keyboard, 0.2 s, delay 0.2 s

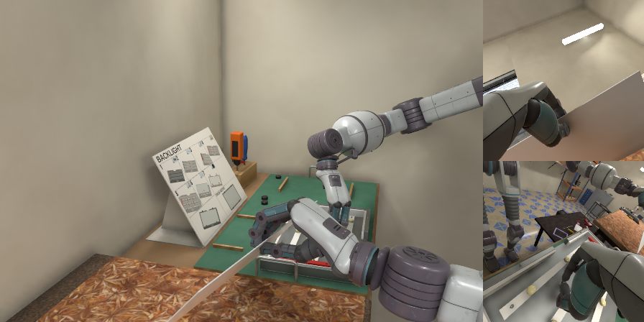R 282 567 1237, -1 99 12, 8 12 -99, 0, tips 24 44 133, 27 71 136, 9 55 80. L 37 348 697, -73 50 47, 42 87 -27, 0, tips 22 -46 152, 29 -62 153, 7 -64 153. Base. Camera 599, 0 28 96, 100 1 0

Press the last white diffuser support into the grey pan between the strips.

R> a7 f1 s11
